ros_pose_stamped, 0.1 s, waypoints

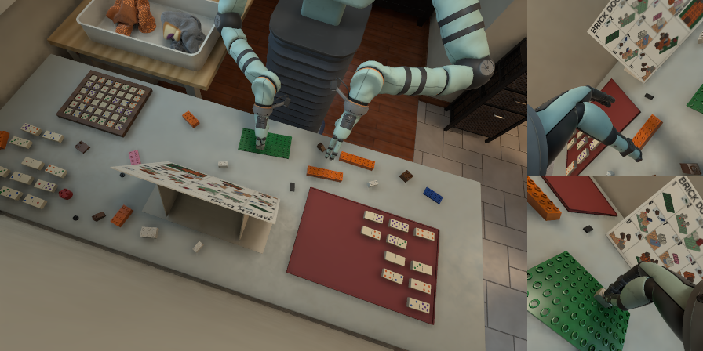R 439 -45 782, 0 0 -100, 98 18 0, 0, tips 12 36 104, 18 41 105, 4 40 105. L 435 180 919, 0 0 -100, -100 0 0, 81, tips 13 10 103, 18 -89 104, 3 -90 105. Base. Camera 900 81 1597, -38 -8 -92, -35 93 6
right_pose: {position: {x: 0.4386, y: -0.0452, z: 0.7819}, orientation: {x: 0.639, y: 0.770, z: -0.001, w: 0.002}}
right_gripper: {position: 0.0000}
right_thumb: {thumb_x: 0.0122, thumb_y: 0.0357, thumb_z: 0.1036}
right_index: {index_x: 0.0185, index_y: 0.0409, index_z: 0.1050}
right_middle: {middle_x: 0.0039, middle_y: 0.0402, middle_z: 0.1045}
left_pose: {position: {x: 0.4348, y: 0.1800, z: 0.9186}, orientation: {x: 0.707, y: -0.707, z: 0.000, w: 0.001}}
left_gripper: {position: 0.0806}
left_thumb: {thumb_x: 0.0127, thumb_y: 0.0103, thumb_z: 0.1033}
left_index: {index_x: 0.0178, index_y: -0.0890, index_z: 0.1043}
left_middle: {middle_x: 0.0034, middle_y: -0.0895, middle_z: 0.1052}
base: {forward: 0.0000, left: 0.0000, turn_left: 0.000}

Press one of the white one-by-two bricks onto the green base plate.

right_pose: {position: {x: 0.4387, y: -0.0454, z: 0.7797}, orientation: {x: 0.644, y: 0.765, z: -0.001, w: 0.002}}
right_gripper: {position: 0.0001}
right_thumb: {thumb_x: 0.0137, thumb_y: 0.0469, thumb_z: 0.0993}
right_index: {index_x: 0.0169, index_y: 0.0333, index_z: 0.1015}
right_middle: {middle_x: 0.0040, middle_y: 0.0375, middle_z: 0.1031}
left_pose: {position: {x: 0.4344, y: 0.1795, z: 0.9184}, orientation: {x: 0.707, y: -0.707, z: 0.000, w: 0.001}}
base: {forward: 0.0005, left: -0.0010, turn_left: 0.000}
